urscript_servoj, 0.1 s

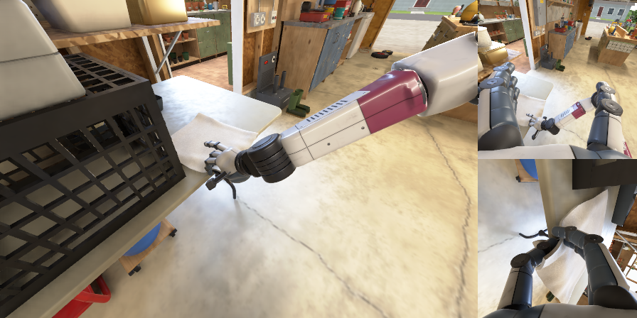R joints 150 24 52 121 33 37 -89, 673 20 754, 54 50 -68, 49 47 73, 8, tips 0 -8 144, 23 1 141, 0 18 147, -23 78 145. L joints 169 1 143 99 60 114 -28, 477 -59 1360, 89 -41 -21, -42 -91 0, 126, tips 0 76 145, 23 -74 147, 0 -74 147, -23 -74 147. Torso joints 10. Head -7 46. Camera 346 -10 1127, 69 -9 -72, -12 -99 0
servoj([2.6239, 0.4258, 0.9150, 2.1172, 0.5688, 0.6382, -1.5537]) # right
rq_move(238) # right
set_thumb([0.000, -0.008, 0.144]) # right
set_index([0.023, 0.001, 0.141]) # right
set_middle([0.000, 0.018, 0.147]) # right
set_ring([-0.023, 0.078, 0.145]) # right
servoj([2.9582, 0.0216, 2.4914, 1.7235, 1.0387, 1.9905, -0.4831]) # left
rq_move(0) # left
set_thumb([0.000, 0.076, 0.145]) # left
set_index([0.023, -0.074, 0.147]) # left
set_middle([0.000, -0.074, 0.147]) # left
set_ring([-0.023, -0.074, 0.147]) # left
set_torso([0.010])
set_head([-0.1223, 0.7976])

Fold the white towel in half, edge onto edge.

servoj([2.6493, 0.3989, 0.8975, 2.0968, 0.6397, 0.6162, -1.5742]) # right
rq_move(236) # right
set_thumb([0.000, -0.009, 0.144]) # right
servoj([2.9548, 0.0220, 2.4903, 1.7245, 1.0384, 1.9893, -0.4831]) # left
set_head([-0.1207, 0.7978])
